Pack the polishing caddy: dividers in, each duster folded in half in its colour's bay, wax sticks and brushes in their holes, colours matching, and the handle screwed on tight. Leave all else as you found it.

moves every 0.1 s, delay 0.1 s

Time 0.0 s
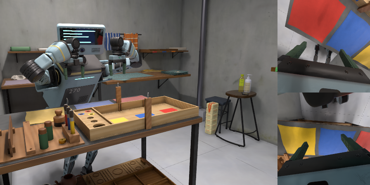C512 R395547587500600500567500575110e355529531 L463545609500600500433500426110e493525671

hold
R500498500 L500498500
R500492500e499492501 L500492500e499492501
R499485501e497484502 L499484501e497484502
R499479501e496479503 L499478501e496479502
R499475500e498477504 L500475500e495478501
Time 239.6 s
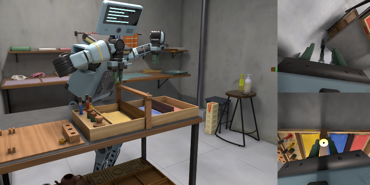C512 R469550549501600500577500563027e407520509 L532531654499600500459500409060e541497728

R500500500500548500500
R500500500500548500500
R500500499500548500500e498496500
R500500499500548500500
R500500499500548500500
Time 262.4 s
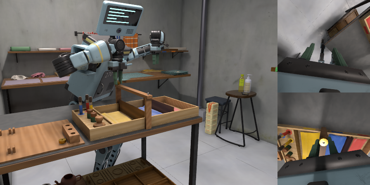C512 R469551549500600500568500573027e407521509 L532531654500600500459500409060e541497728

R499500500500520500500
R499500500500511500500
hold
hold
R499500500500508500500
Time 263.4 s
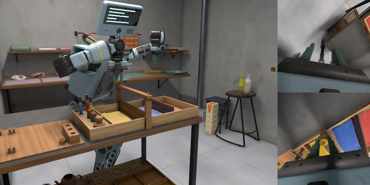C512 R469551549500600500599500514027e407521509 L532531654499600500459500409060e541497728

R499500500500541500500
R499500500500541500496
R500500500500539500500
R500500500500536500500
R500500500500529500500
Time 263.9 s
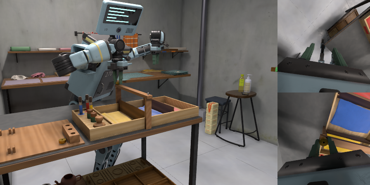C512 R469551549500600500582500443028e407520509 L532531654499600500459500409060e541496728

R500500500500521500496
R500500500500512500500
hold
hold
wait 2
R500500501500508500500
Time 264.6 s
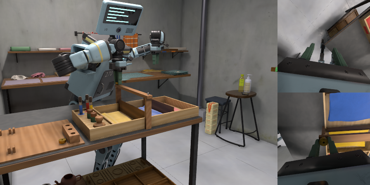C512 R469551549500600500564500423027e407520509 L532531654499600500459500409060e541496728

R500500500500517500500
R499500500500525500500
R499500500500532500500
R500500500500537500496e499496500
R500500500500540500500
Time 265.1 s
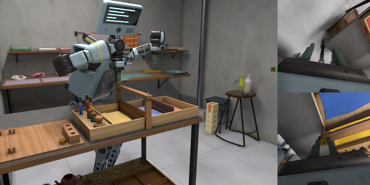C512 R469551548500600500533500406027e407520509 L532531654499600500459500409060e541496728

R500500500500541500506
R500500500500541500500
R500499500500539500500
R500499500500535500500
R500499500500528500506
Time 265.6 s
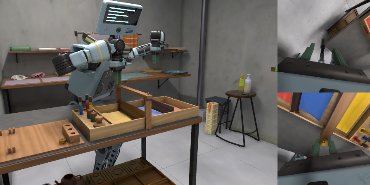C512 R469551548500600500460500409026e407519509 L532531654499600500459500409060e541496728

R500500500500521500506
R500500499500512500500
hold
hold
hold
